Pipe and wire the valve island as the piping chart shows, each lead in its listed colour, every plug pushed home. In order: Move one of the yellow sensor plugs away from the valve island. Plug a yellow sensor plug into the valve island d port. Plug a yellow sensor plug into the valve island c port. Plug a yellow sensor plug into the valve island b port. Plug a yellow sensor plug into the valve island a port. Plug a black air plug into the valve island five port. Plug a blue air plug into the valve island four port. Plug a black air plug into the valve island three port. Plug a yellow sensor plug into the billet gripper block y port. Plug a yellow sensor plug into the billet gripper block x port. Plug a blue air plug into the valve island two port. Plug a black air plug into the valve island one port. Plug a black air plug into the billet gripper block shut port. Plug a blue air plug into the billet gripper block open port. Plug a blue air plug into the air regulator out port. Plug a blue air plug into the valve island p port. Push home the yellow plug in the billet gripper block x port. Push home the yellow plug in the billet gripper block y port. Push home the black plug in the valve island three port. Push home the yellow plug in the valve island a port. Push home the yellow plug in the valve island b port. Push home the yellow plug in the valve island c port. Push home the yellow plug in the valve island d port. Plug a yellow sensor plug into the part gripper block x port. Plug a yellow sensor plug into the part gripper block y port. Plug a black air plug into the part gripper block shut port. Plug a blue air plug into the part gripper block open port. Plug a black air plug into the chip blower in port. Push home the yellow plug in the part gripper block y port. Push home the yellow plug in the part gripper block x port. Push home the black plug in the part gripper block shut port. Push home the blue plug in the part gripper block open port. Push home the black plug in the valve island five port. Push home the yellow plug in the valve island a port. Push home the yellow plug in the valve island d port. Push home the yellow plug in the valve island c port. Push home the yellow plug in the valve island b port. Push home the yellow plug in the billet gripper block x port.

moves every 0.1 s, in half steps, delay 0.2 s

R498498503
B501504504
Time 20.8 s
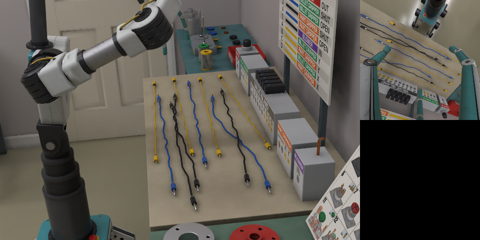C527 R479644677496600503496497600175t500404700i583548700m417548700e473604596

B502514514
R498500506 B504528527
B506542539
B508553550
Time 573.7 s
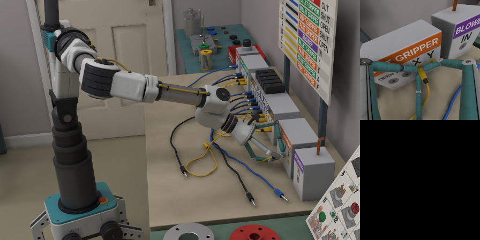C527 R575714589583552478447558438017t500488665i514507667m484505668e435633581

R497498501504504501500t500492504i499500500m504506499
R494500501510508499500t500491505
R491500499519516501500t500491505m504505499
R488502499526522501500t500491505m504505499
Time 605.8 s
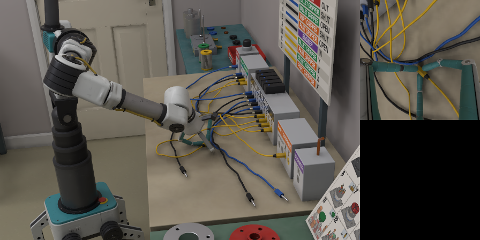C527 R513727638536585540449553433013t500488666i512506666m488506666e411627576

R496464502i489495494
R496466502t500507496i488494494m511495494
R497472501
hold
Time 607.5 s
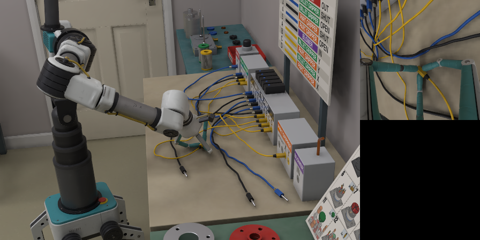C527 R510727634534583544455555430013t500488666i512506666m488506666e407629575

R497500501t500497500m498502500
Ri502501500
Rm498502500
Ri502502500
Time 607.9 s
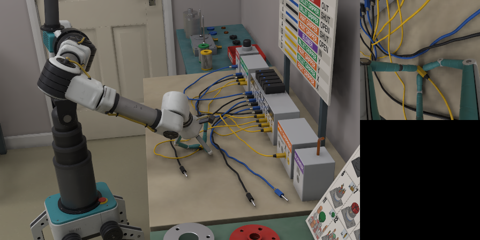C527 R510728634534583544455555430017t500485666i513507666m486507666e407629575

Rm498503501
hold
hold
hold
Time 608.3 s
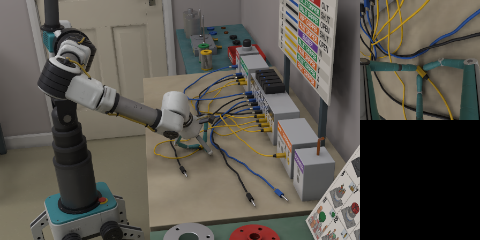C527 R510728634534584543455555430020t500484666i515507666m485507665e407629575

hold
R496500499501506498500
R494500498501514498500
R491502499501516498500
R491504499501514498500m500503501
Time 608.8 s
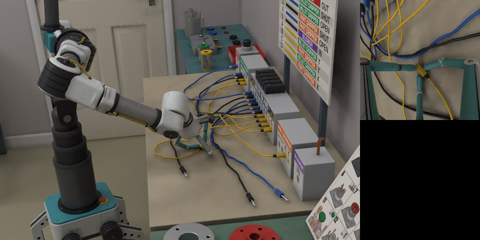C527 R510728634534584543454555430020t500484666i515507666m485508666e407629575

Ri500502500
hold
R496504502501502498500i499502501
R496504502m498503502
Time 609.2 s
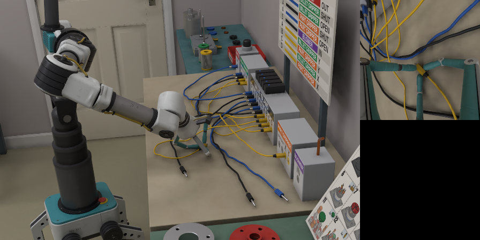C527 R510728633538583541449555434020t500484666i516507666m486507665e405627576

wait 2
R496504502500502500500m498504502
R496506502500504500500
R497506501499506502500i498503501
R498506499499508502500m498504503
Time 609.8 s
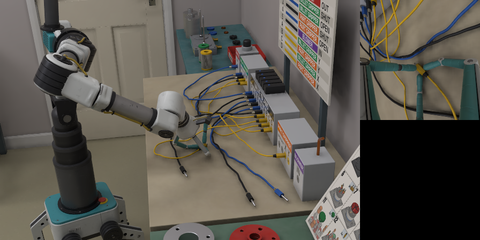C527 R510728633538583540448555434020t500484666i515507666m486507665e405627576

R498506499497508501500
R498506499497506501500t500498502i498502502m500502503
Rt500501500i497499499m503499500e499510497
Rt500503499i496498498m504499499
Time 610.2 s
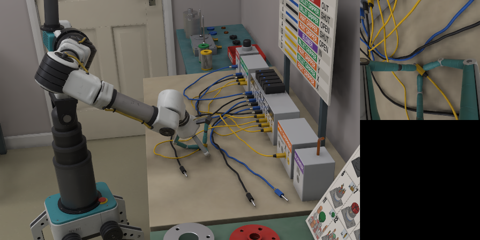C527 R510728632538585538445553435020t500484666i514507666m485508666e406625576

Rm504499499
hold
hold
hold
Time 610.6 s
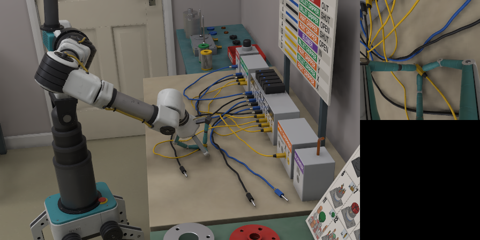C527 R510728632538585536444552436017t500484666i512506666m487506666e406625576

R498500503
R498496503
R499492502
R497486501t500502500i496499499m503499499
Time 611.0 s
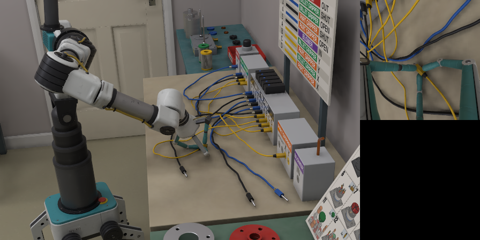C527 R510728632538585536444552436016t500485665i512506666m487506666e406625576

R497480501i496498499
R496474502t500503500i495498499m504498498
R498468503t500503499i495498498m505498498
R499464502i494498497m506498497
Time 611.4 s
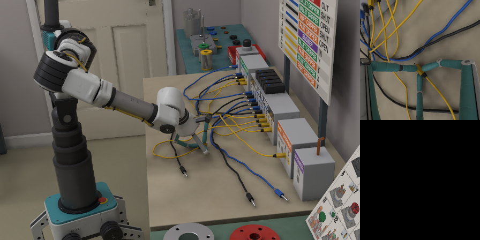C527 R510726632538585536444553436014t500487665i511505666m487506666e405624576

R497466501t500502499i493498497m508497497
R497472501t500502499i492497496m508497496
Rt500503499m509496495
Ri491497495m510496494
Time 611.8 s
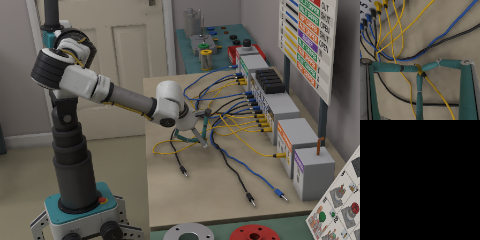C527 R510721632538585536444553436012t500489665i511505666m487506667e404622577

Rt500503499i490497495m511496494
Rt500503498i489497494m512496493
Rt500503498
Rt500502499m511497494
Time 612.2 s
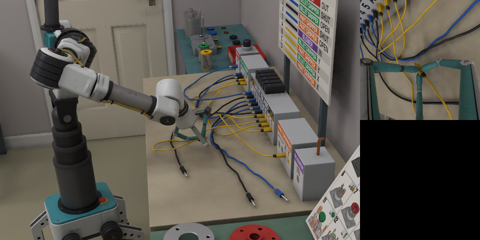C527 R510720632538585536444553436011t500490664i511504666m487505667e403622577

Rt500501500
R498496499t500500501
R501492491501502498500i489498495m511498494
R506488477501506498500
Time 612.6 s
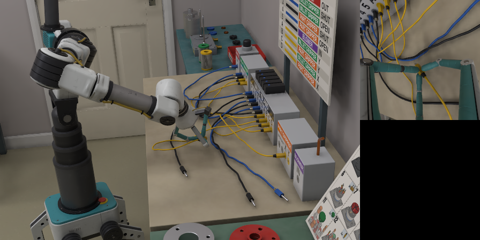C527 R510720632538585537444553436010t500491663i511505666m487505666e403622577

R511480455504510498500i490498495
R517472432505514496500t500500501m511499495
R527466410506518494500i490499495m510499495
R533466400506522492500t500499501
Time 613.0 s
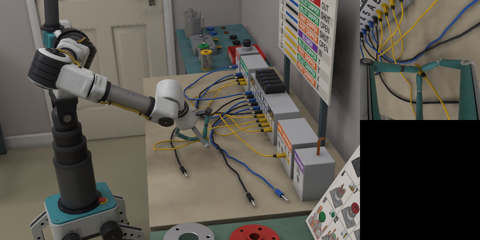C527 R512718627540584536442554439010t500491664i511505666m487505666e401622577

R545470400504528493500i491499496m510499495
R551476406503534495500t500499501
R557482418502538497500t500499501i491500496
R562486426499540497500i491499495
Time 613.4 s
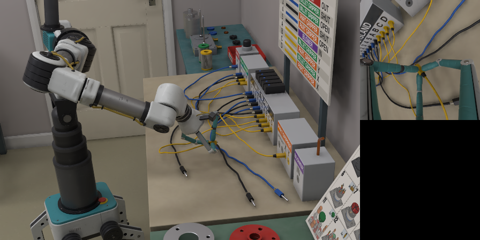C527 R519712609548581533436558449011t500490665i511505666m487506667e398624576

R566490431498540499500i491500496
R569492433498540499500
R567494439503538499500i490499495e555508501
R564496447508536498500
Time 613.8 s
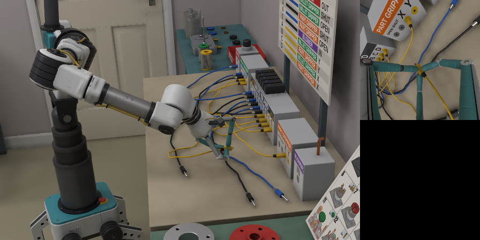C527 R531711595555581521427559466012t500489665i511505666m488506667e402622577

R562496457517530497500m510499495
R558500467524524497500
R558504478531516497500
R556508485536512497500
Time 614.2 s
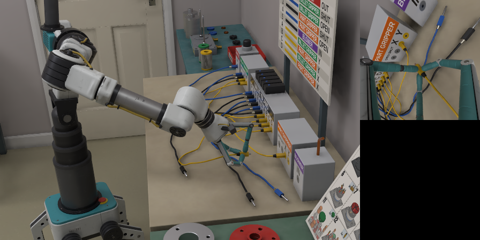C527 R543710585559579515422561485012t500489666i511505666m487506667e411624577

R557508490537510496500
R556508492535508495500
R557510495531508494500
R554512498522506496500
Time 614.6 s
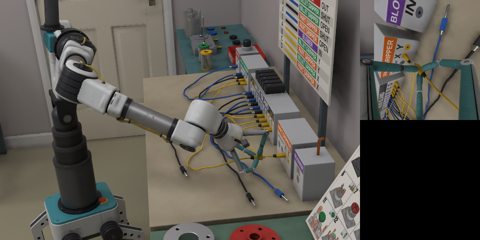C527 R554712582561574527422563504012t500489666i511505666m488506667e419633576

R549514502514504497500
R539514502
R528512502503502499500i490500495
R518506502
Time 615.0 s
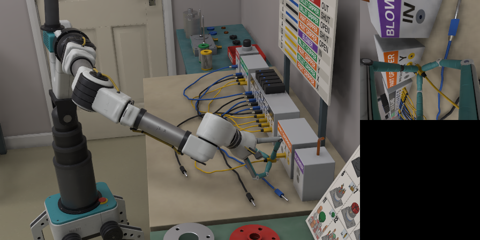C527 R564714582564569535424563515012t500489666i511505666m488506667e428641578

hold
Ri490499495
hold
hold
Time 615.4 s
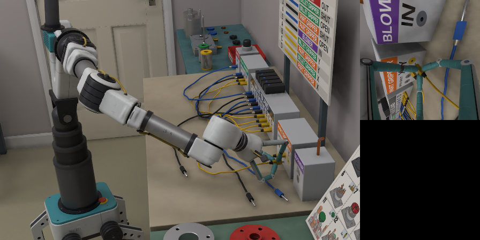C527 R567716582564568535424563516012t500489666i511505666m488506667e433643579

Rm511499494
hold
hold
hold
R502496501498498499500
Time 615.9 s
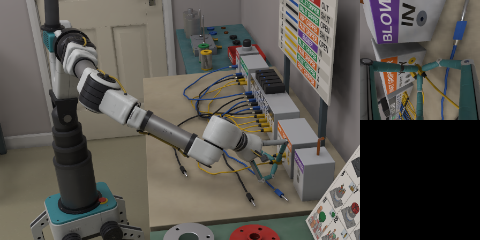C527 R567716582564568535424563516012t500489666i511505666m488506666e433643579

R506496502
R511496505497496498500
R514496504t500501499i486498493m513498492
R512496503497498498500t500507496i481495489m519495489
R509496504m519495488
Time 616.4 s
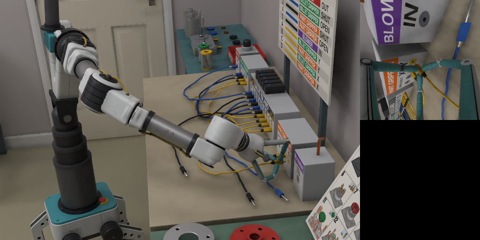C527 R569716583564568535424564514012t500489666i511505666m488506666e434644580

R507496504i480494488m520494488
R505498503m519495489
R505498503t500502499i482494489m519496489
Rt500501500
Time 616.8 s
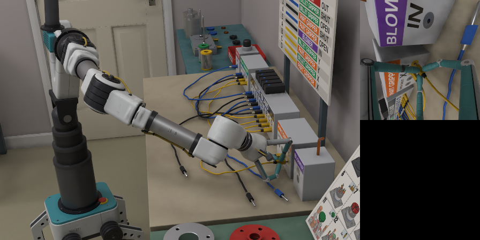C527 R571716583564568535425564513010t500492663i511507666m488506666e436645580

R505498503t500501501i483494490
hold
Rt500500502
Rm518496490
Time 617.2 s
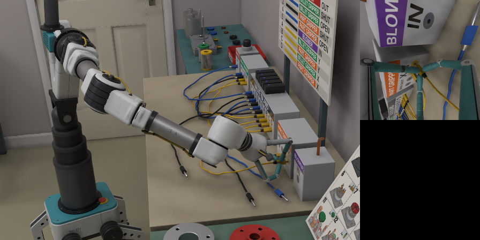C527 R571716583564568535425565513010t500493663i511507666m488507666e436645581

hold
Rt500500501m518496490
Rt500500501i483494490
Rt500499501m517497490
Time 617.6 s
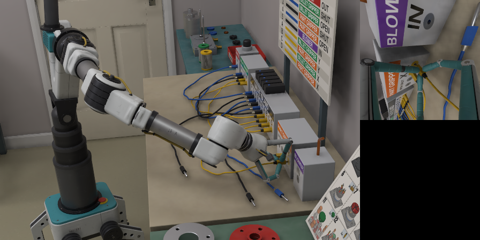C527 R571716582564568535425565513010t500492664i511507666m488507666e437645581

Ri484495490m517497491
R501498506t500499502i484495491
R499496504t500499501m516497492
R497496505t500500501i484495491
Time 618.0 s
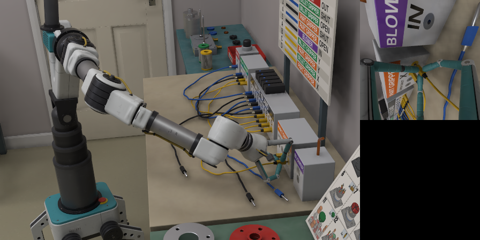C527 R571716582564568535425565513011t500491664i511507666m488508665e437645581

R495496504
R493494503
R494492501
hold
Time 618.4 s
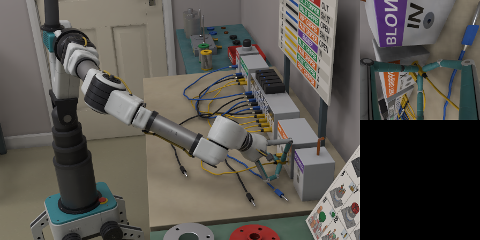C527 R571716583564568535425565513012t500490666i511507666m488507665e436645581

hold
Ri485496491m515498493
hold
hold
hold
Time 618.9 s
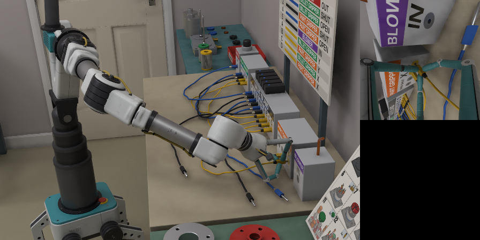C527 R571716583564568535425564513012t500490666i511507666m488507665e436644580

hold
Rm514498493
R496494502
Rt500501499
hold
Ri484496491
Ri482495489m515497493
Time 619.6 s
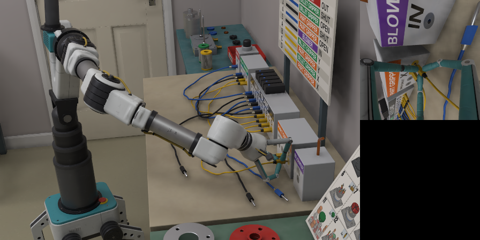C527 R571716583564568535425564513012t500490666i511507666m488507665e436644580

Rt500502499m516497492
hold
R497496501503502499500i483495490
R497496501507502500500
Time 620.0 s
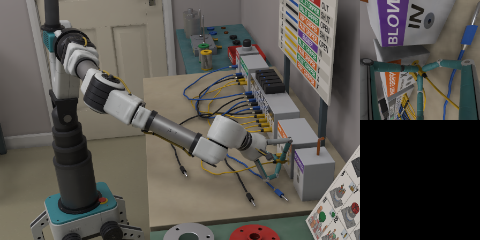C527 R571716583564568535425564513012t500490665i511506666m488507665e436644580

R496496499509504501500
R494496501509504501500i482495489
R496498502509506501500
R496498502509504501500m516497493
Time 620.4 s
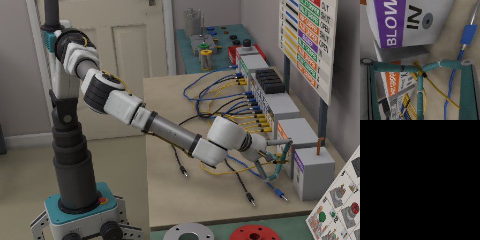C527 R571716582565567536425564516011t500490665i511506666m488507665e436645580

R496498502506504502500i483496490
R496496502
hold
Rt500501500
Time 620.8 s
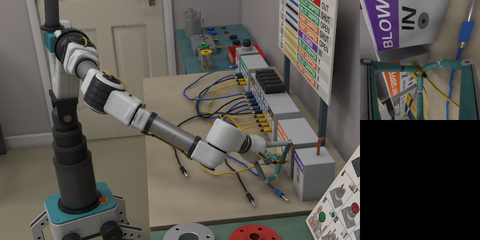C527 R571716582565566538425562521011t500490665i511506666m488507666e436645580

Rm515497493
hold
Rm515498493
hold
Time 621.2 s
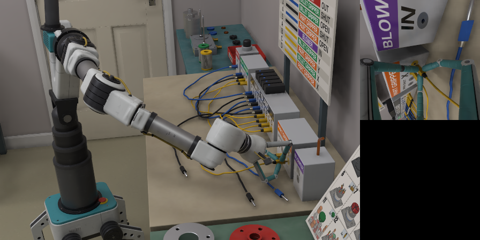C527 R571716582565566538425562522011t500490665i511506666m488507666e436645580

Ri481495488m517497492
Rt500503499i479494487m518495491
hold
R499496502i481495488m517496492
hold
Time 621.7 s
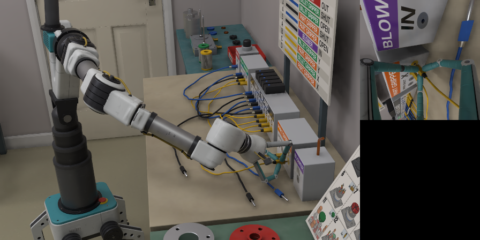C527 R571716582565566538425562522011t500490665i511506666m488507666e436645580

R501496503
R501496503t500502499
R503496502m517497492
R503496502
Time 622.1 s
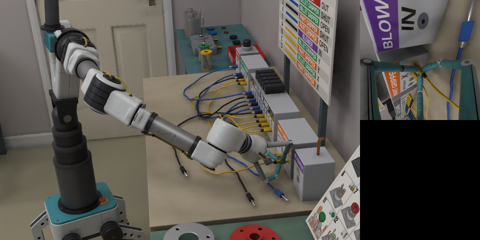C527 R571716582565566538425562522011t500490665i511506666m488507666e436645580

R503496502
Rt500503499i479494486m519496490
R502498504
hold
